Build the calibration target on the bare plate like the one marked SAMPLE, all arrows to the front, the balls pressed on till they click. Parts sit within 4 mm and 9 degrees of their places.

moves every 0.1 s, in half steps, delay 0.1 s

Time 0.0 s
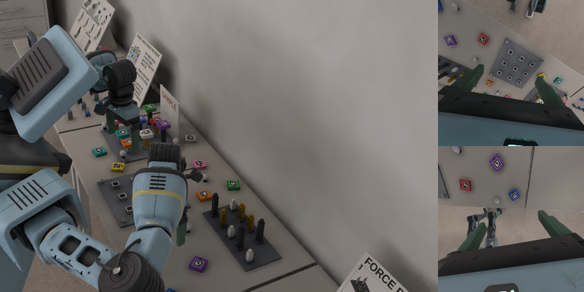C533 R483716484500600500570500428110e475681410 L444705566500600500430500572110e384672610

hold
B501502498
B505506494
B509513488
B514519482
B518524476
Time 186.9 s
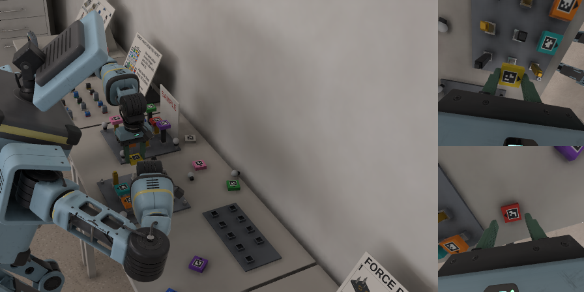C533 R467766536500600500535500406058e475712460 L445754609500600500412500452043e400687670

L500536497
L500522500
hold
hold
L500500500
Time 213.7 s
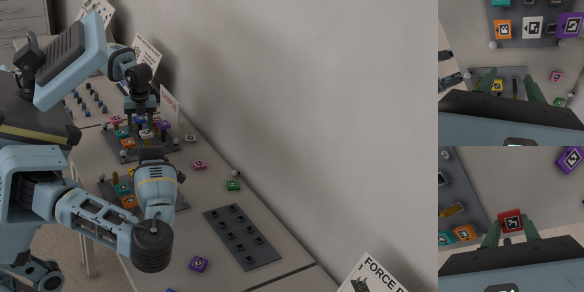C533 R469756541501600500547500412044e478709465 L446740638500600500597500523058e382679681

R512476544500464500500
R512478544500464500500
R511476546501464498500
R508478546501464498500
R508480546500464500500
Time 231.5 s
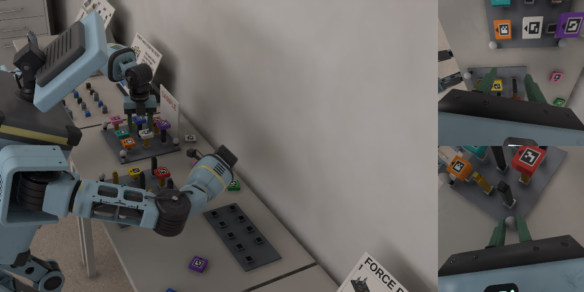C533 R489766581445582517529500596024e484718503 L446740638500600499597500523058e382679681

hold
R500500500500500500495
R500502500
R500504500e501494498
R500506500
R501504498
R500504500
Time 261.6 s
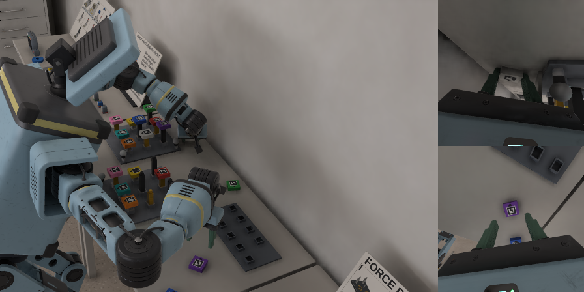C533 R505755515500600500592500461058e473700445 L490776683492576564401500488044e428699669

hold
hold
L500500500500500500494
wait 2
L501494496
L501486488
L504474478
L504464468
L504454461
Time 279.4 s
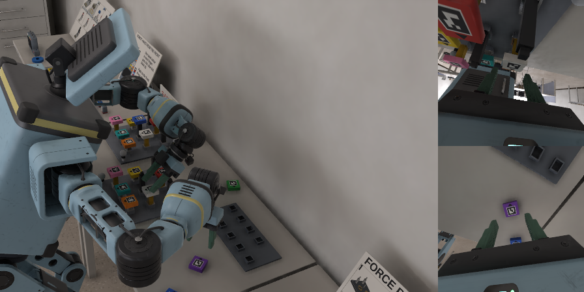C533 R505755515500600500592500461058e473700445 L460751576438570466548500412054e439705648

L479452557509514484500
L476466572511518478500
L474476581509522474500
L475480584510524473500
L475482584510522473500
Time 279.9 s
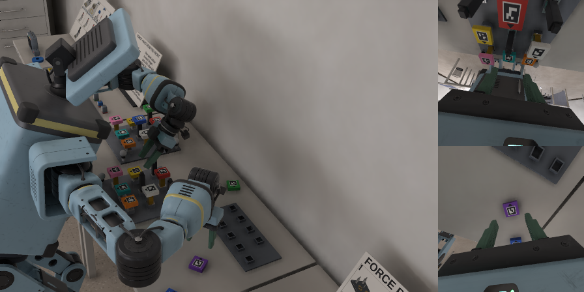C533 R505755515500600500592500461058e472700445 L454739594449584481534500406054e430691665

L473482585508522473500
L472484584506522472500
L469486584505524474500e436474565
L467488588504524478500e429478564
L464490588503526480500
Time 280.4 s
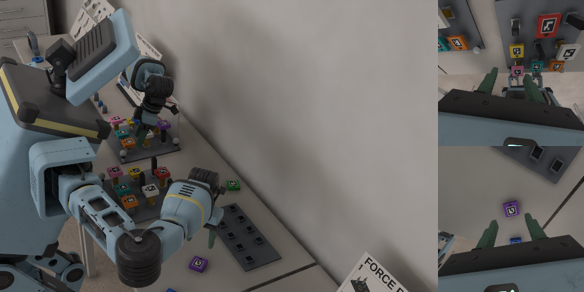C533 R505755515500600500592500461058e473700445 L447735615468595495515500401054e417685680

L462490587503528480500
L461496586500528480500
L461498586499526482500
L461498581498524483500
L463498572498524486500e400512537
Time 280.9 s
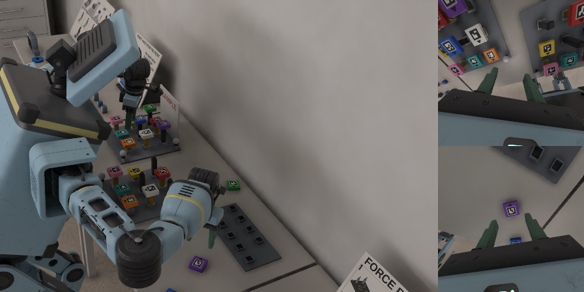C533 R505755515500600500592500461058e473700445 L436733639487599501489500401054e393685696

L468498559498520489500
L477498548498514489500
L486500532499510492500
L491500518500506497500
L497500508
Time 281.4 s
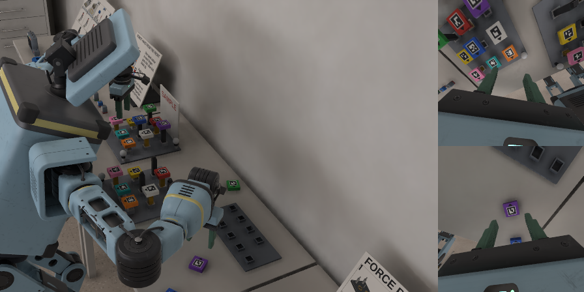C533 R505755515500600500592500461058e473700445 L428732654499600500473500404054e370689703

L499500502500500500500
hold
hold
R500506500
R500516500
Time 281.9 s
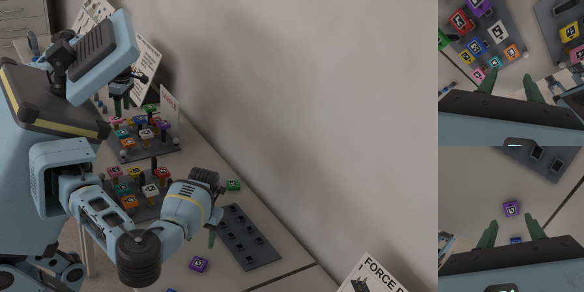C533 R505755515500600500592500461058e473700445 L428732655500600500472500404054e369689703

R500530497
R498542496
R498556496
R498564496
R498560499
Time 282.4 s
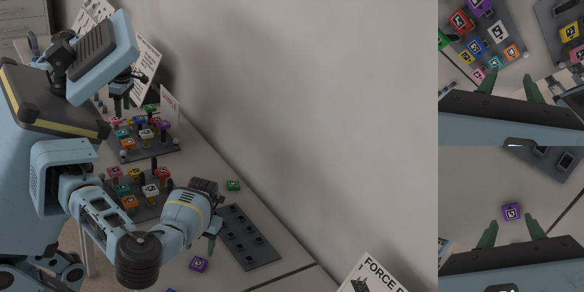C533 R505765514500600500592500461058e472702445 L428732655500600500472500404054e369689703

R500550500
R500534500
R500520500
R500508500
hold
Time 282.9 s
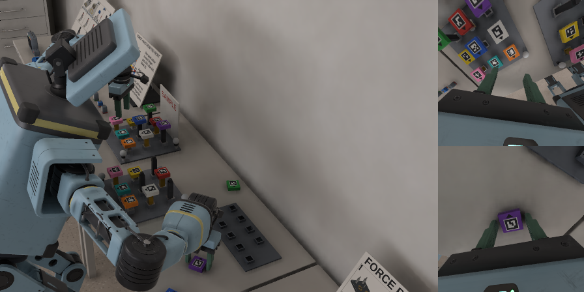C533 R505776514500600500592500461058e473704446 L428732655500600500472500404054e369689703

hold
R500500500500500500493
hold
hold
R500500500499500502493
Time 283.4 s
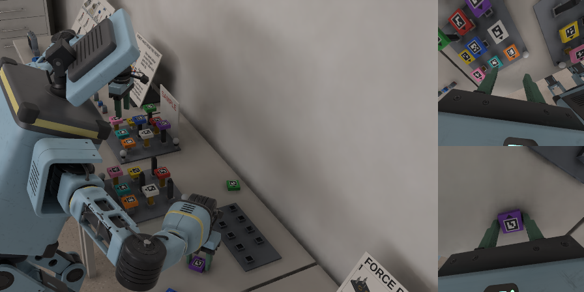C533 R505777514500600500592500461051e473704446 L428732655500600500472500404054e369689703

hold
R500500500500500500493
hold
hold
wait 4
R500492500
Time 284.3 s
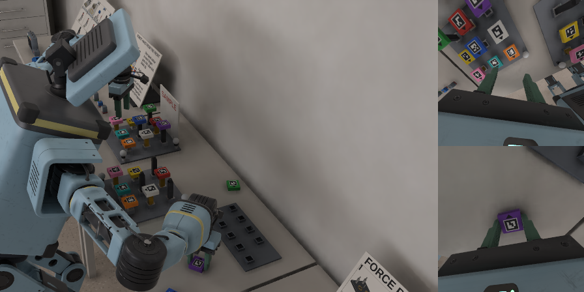C533 R505777514500600500592500461043e474704446 L428732655500600500472500404054e369689703

R500482500
R499466502
R498454503500498500500
R494450511500490500500
R493454520500480500500
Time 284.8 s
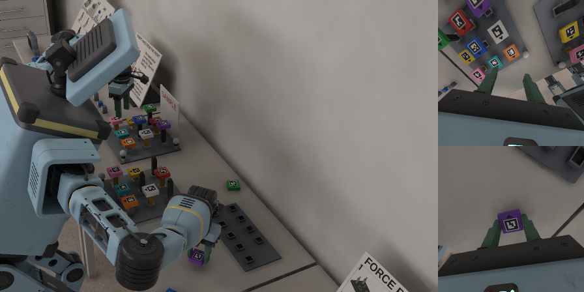C533 R504768515500600500592500462043e473703445 L428732655500600500472500404054e369689703

R490464527500470500500
R489472532500464500500
R490474533500464500500
R490474533500464500500
R488474533500462500500
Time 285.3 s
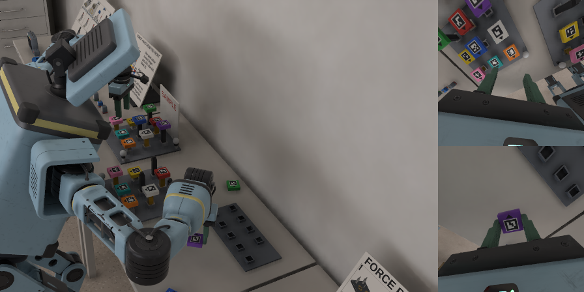C533 R501759524500600500600500495043e478702450 L428732655500600500472500404054e369689703

R488474533500462500500
R488476533500464500500
R486476532500464500500e524492528
R485474534500462500500e524490528
R488472533500462500500
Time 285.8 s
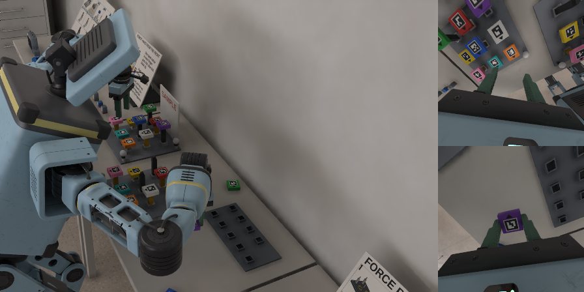C533 R498752532500600500596500527043e483702455 L428732655500600500472500404054e369689703

R488474533500464500500
R486476535500464500500
R486478535500462500500
R488480536500462500500
R488480536500464500500
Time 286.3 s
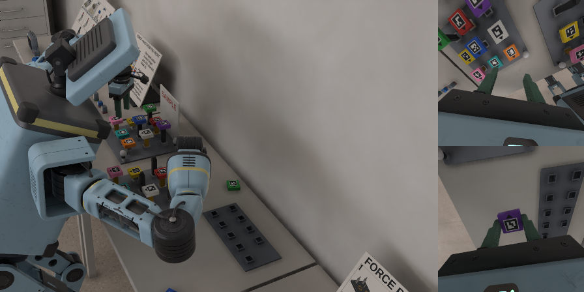C533 R494745541500600500580500559043e490700464 L428732655500600500472500404054e369689703

R487482538500464500500
R485484536500464500500e521490538
R484484538500462500500e520488540
R484486538500462500500
R486488539500464500500
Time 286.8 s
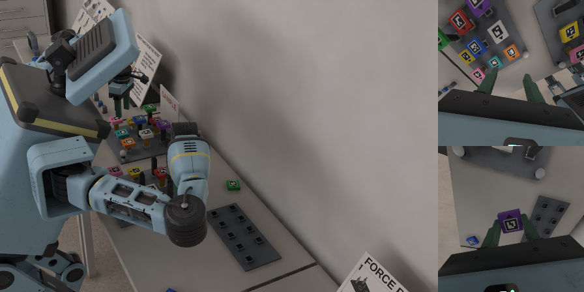C533 R490740553501600500551500586043e497698477 L428732655500600500472500404054e369689703

R486490539500464500500
R484490541502462501500
R484492541502462501500
R486492539500464500500
R487494540500464500500
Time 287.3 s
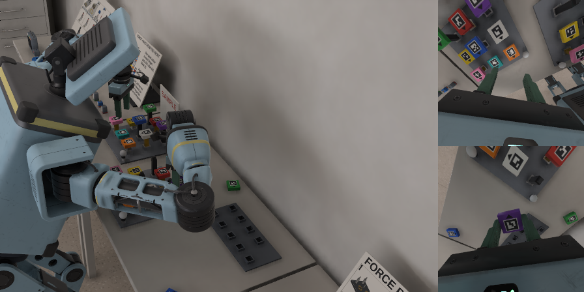C533 R486738563500600500521500598043e501698487 L428732655500600500472500404054e369689703

R486494542500462500500
R483494542500462500500e510490547
R484494541500464500500
R483496540500464500500 L500500500
R484496541501464498500
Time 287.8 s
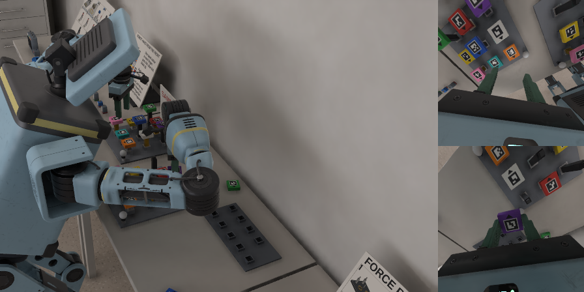C533 R481736575500600500482500598043e504696503 L428732655500600500472500404054e369689703

R486496539501466498500
R488496536502468501500
R490496530502472501500
R493498522500478500500
R494498515500486500500
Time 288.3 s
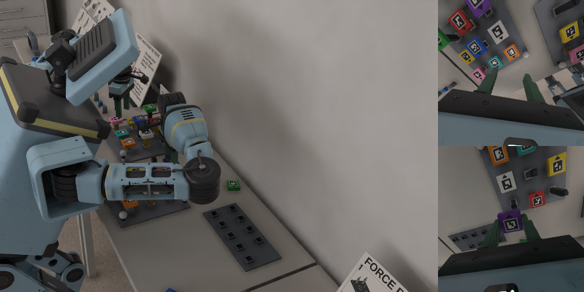C533 R478735584500600500457500590043e504696512 L428732655500600500472500404054e369689703

R496498509500492500500
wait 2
R500500500
hold
R500502500
R500508500
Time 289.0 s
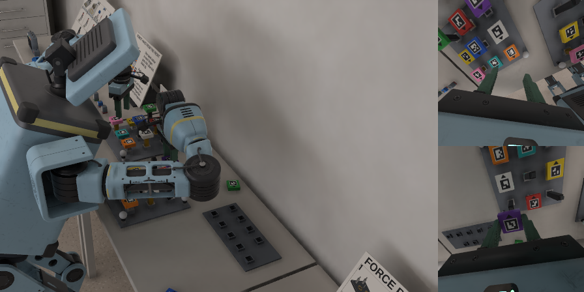C533 R477735585500600500452500588043e504696515 L428732655500600500472500404054e369689703

R500516500
R502532501
R502544501
R502550501
R500548500e501520496
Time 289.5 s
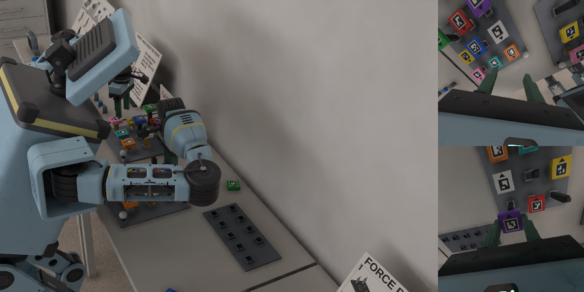C533 R478743586500600500452500588043e504700514 L428732655500600500472500404054e369689703

R500536500e500512497
R500522500
R500510500
hold
hold
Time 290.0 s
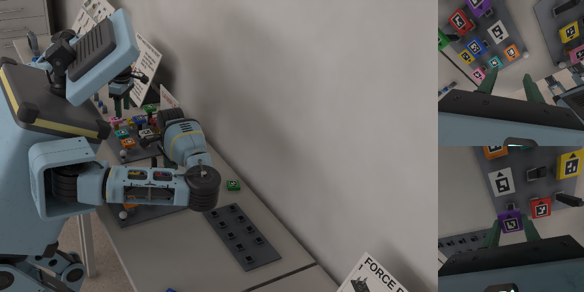C533 R478750586500600500452500588043e504704513 L428732655500600500472500404054e369689703

hold
R500500500500498500500
R500504500
R500506500
R500504500
R500504500
R500504500
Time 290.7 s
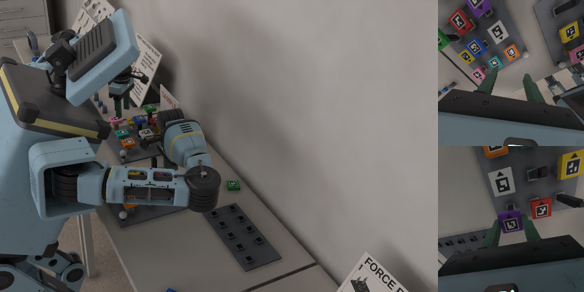C533 R478751586500600500452500588043e504705513 L428732655500600500472500404054e369689703

R500506500
R500506500
R500506500
R500504500
R500504500
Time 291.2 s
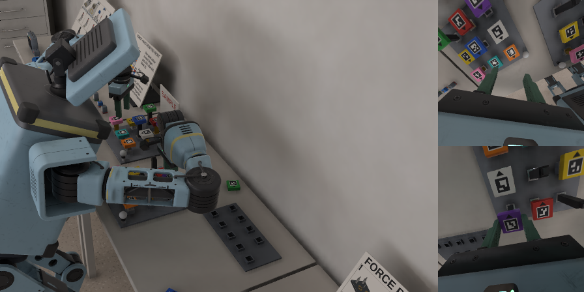C533 R478753586500600500452500588043e504705513 L428732655500600500472500404054e369689703

hold
R500502500
R500502500
R500504500
hold
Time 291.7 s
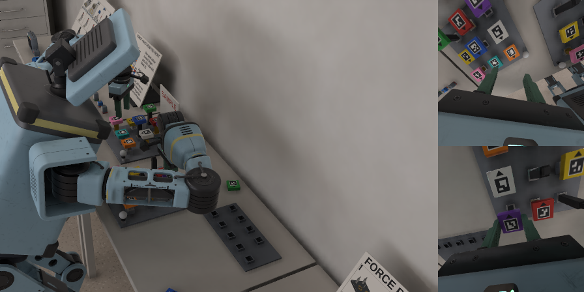C533 R478754586500600500452500588043e504706513 L428732655500600500472500404054e369689703

R500502500
hold
R500502500
hold
hold
R500502500500500500515
R500502500500500500513
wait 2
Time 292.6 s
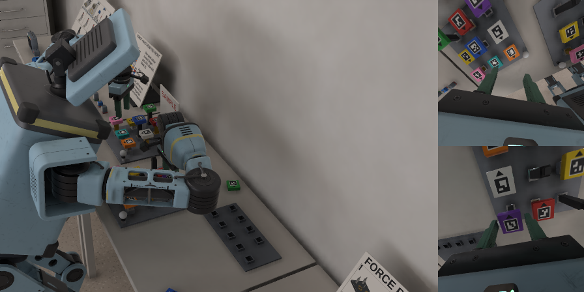C533 R478754586500600500452500588056e504706513 L428732655500600500472500404054e369689703

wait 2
R500492500
R500484500
R500468500
R503456500
R513456502499508502500
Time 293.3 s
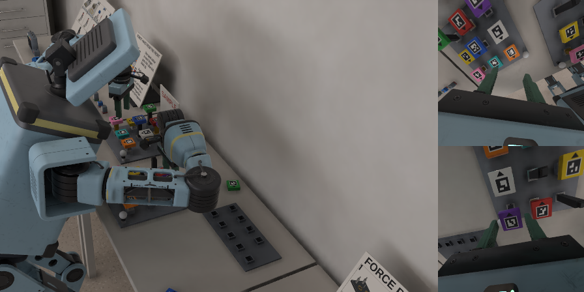C533 R478750585500600500452500588056e504704513 L428732655500600500472500404054e369689703

R522464507498518503500
R528480509498526503500
R531494508498532506500
R534500508498536506500
R534502508498536506500
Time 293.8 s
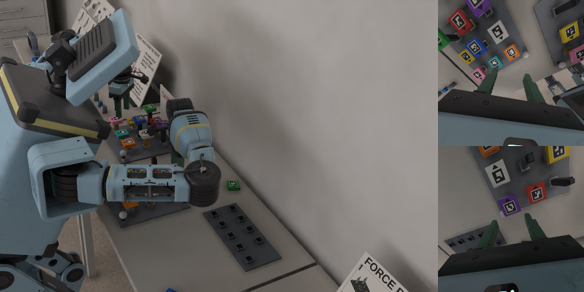C533 R484743587497600499469500595056e504701514 L428732655500600500472500404054e369689703

R531504508498536506500e500496497
R533504510499536504500
R533504510501534506500
R531506508501534506500
R531504508501536506500
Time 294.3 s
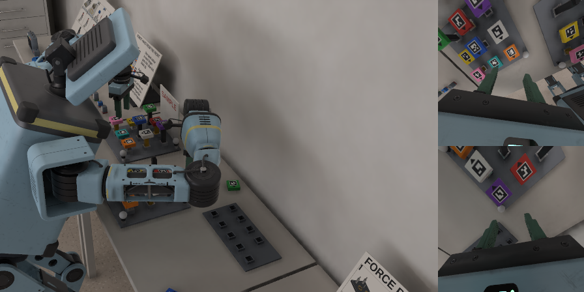C533 R493743590491600500502500600056e504701514 L428732655500600500472500404054e369689703

R533502510501536506500
R533502510501536506500
R532502511504536505500
R532504511504534505500
R533504510502534504500
